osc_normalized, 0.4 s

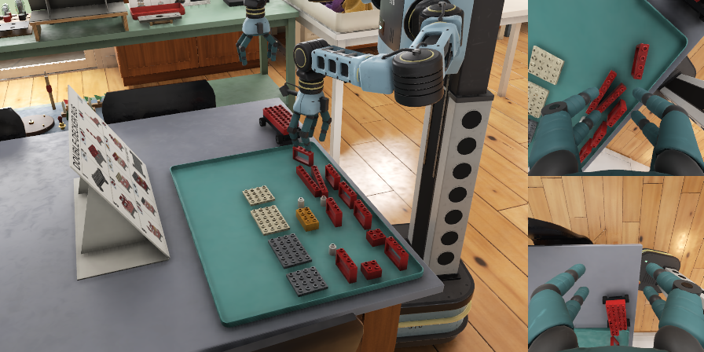R 459 -282 921, 0 1 -100, -98 -21 0, 80, tips 19 -48 131, 19 48 131, -19 48 131, -19 -48 131. L 369 216 872, 1 -1 -100, -70 -71 0, 43, tips 19 29 131, 19 -30 131, -19 -30 131, -19 30 131. Base. Camera 574 1417 1510, -6 -85 -52, -100 9 -3

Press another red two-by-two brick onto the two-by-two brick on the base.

[0.000, 0.000, 0.000, 0.000, 0.000, 0.000, -0.43, 0.000, 0.000, 0.000, 0.000, 0.000, 0.000, 0.000, 0.000, 0.000, 0.000, 0.000, 0.000, -0.109, 0.542, -0.020, -0.001, -0.003, 0.380, 0.26, 0.000, -0.002, 0.000, 0.000, 0.000, 0.000, 0.000, -0.001, 0.000, 0.000, 0.000, 0.000, 0.000, 0.000, 0.000]
